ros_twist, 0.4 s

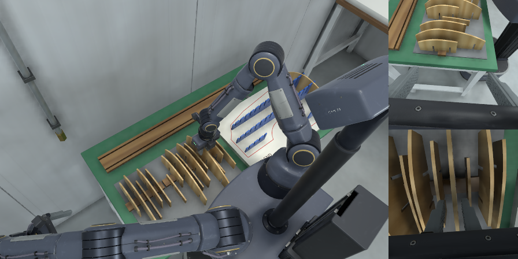R 370 -53 84, 1 1 -100, -12 -99 -1, 26. L 395 510 210, -9 -76 -64, -99 11 0, 110. Base. Camera -22 465 1191, 37 -42 -83, -69 -72 5

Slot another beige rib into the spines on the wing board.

right_twist: {linear: {x: -0.001, y: 0.000, z: -0.022}, angular: {x: -0.01, y: 0.01, z: 0.02}}
right_gripper: {position: 0.022}
left_twist: {linear: {x: 0.000, y: 0.000, z: 0.000}, angular: {x: 0.00, y: 0.00, z: 0.00}}
left_gripper: {position: 0.110}
cmd_vel: {linear: {x: 0.000, y: 0.000}, angular: {z: 0.000}}
